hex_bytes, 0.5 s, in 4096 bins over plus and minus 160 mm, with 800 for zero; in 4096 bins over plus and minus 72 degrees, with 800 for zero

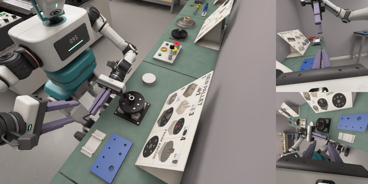R -229 430 253, 34 70 62, -34 71 -62, 50. L -195 529 312, -47 16 -87, -88 -1 48, 5. Base. Camera 695, -1 79 61, 100 1 0

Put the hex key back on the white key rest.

8038047A78008008009B25B47EAA338095EC7FAFFF800800800
